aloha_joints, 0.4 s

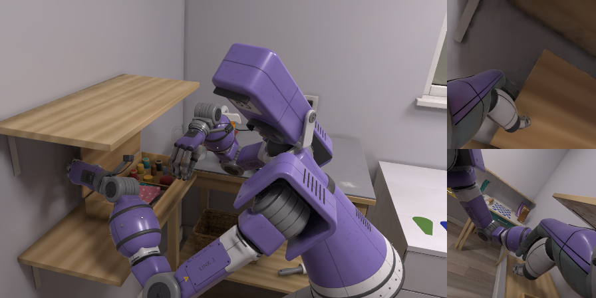R joints 78 35 -20 135 92 -81 -1, 364 -18 187, 4 41 -91, 16 90 41, 14, tips 15 32 124, 21 61 125, 4 61 125, -13 61 121. L joints 72 19 -33 103 14 -43 88, 671 -3 169, 48 -81 -33, -87 -40 -29, 20, tips 15 -30 124, 21 -64 126, 4 -64 125, -13 -64 122. Torso joints 355. Base. Camera 56 864 676, 20 -90 -40, -97 -25 6
[1.260, 0.328, -0.568, 1.792, 0.247, -0.759, 1.530, 0.21, 0.015, -0.030, 0.124, 0.021, -0.064, 0.126, 0.004, -0.064, 0.125, -0.013, -0.064, 0.122, 1.356, 0.603, -0.349, 2.359, 1.614, -1.412, -0.018, 0.14, 0.015, 0.032, 0.124, 0.021, 0.061, 0.125, 0.004, 0.061, 0.125, -0.013, 0.061, 0.121, 0.355, 0.000, 0.000, 0.000]

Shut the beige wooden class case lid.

[1.261, 0.385, -0.587, 1.805, 0.327, -0.674, 1.487, 0.20, 0.015, -0.029, 0.124, 0.021, -0.064, 0.126, 0.004, -0.064, 0.125, -0.013, -0.065, 0.122, 1.356, 0.603, -0.350, 2.359, 1.613, -1.412, -0.018, 0.15, 0.015, 0.032, 0.125, 0.021, 0.062, 0.125, 0.004, 0.061, 0.125, -0.013, 0.061, 0.121, 0.355, 0.000, 0.000, 0.000]
